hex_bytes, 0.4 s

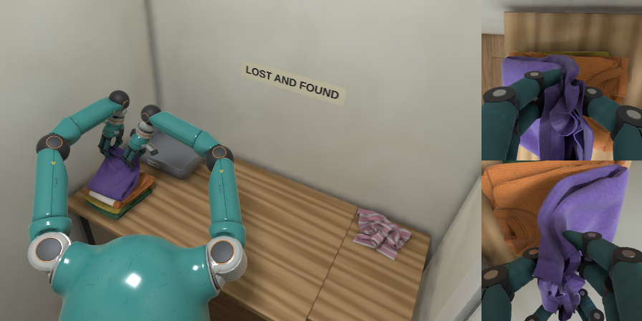R -381 911 1100, -42 91 -1, -47 -23 -85, 1, tips 0 -11 145, 12 7 145, -12 7 148. L -478 911 1153, -30 95 -10, 47 23 85, 4, tips 0 14 146, 12 -6 147, -12 -8 148. Base. Camera 1885, 2 63 78, 100 -4 0

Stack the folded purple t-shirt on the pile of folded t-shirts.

82E7958A07ED7EB804FFF8008008008008008008008008007DF87988F800800800FFF800800800800800800800800800800800800
